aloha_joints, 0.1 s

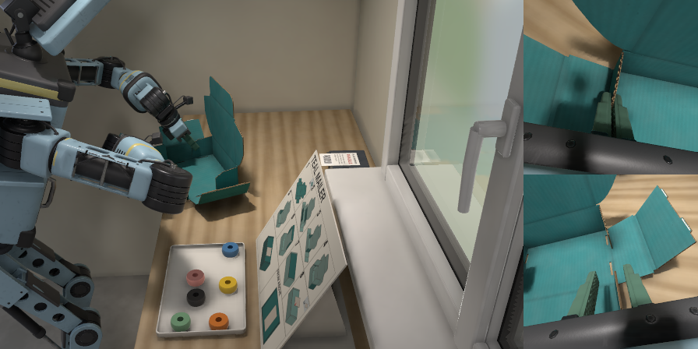R joints 97 35 -104 141 12 -101 103, 428 -117 85, 79 2 -61, 2 -100 0, 36. L joints 95 34 -86 113 40 -83 80, 535 120 50, 53 0 -84, 0 -100 0, 2. Torso joints 423. Base. Camera 152 -1449 876, 32 80 -51, 93 -38 -2
[1.650, 0.599, -1.502, 1.973, 0.695, -1.457, 1.398, 0.02, 1.701, 0.614, -1.808, 2.454, 0.208, -1.761, 1.798, 0.32, 0.423, 0.000, 0.000, 0.000]

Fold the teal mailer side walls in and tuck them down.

[1.647, 0.597, -1.505, 1.967, 0.696, -1.452, 1.395, 0.04, 1.639, 0.600, -1.901, 2.398, 0.042, -1.742, 1.834, 0.32, 0.424, 0.000, 0.000, 0.000]
